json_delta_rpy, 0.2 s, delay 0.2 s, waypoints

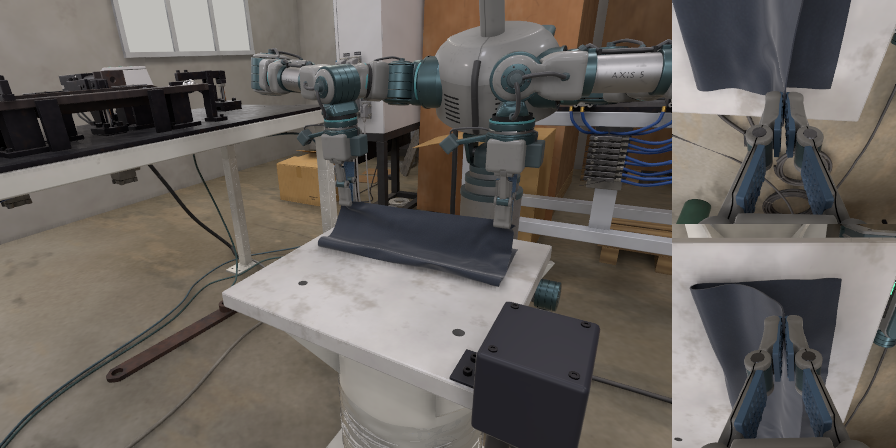R 486 -153 738, -3 1 -100, -100 -5 3, 2. L 471 147 739, -2 0 -100, -100 -5 2, 1. Base. Camera 1124 296 987, -74 -56 -36, -58 81 -7

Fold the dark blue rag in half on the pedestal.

{"right": {"position": {"x": -11.7, "y": 0.4, "z": -6.8}, "rotation": {"roll": -0.2, "pitch": -0.8, "yaw": 0.4}, "grip": 0.00}, "left": {"position": {"x": -8.5, "y": -0.2, "z": -6.4}, "rotation": {"roll": -0.1, "pitch": 0.0, "yaw": -0.4}, "grip": 0.00}, "base": {"forward": 0.1, "left": 0.0, "turn_left": 0.0}}
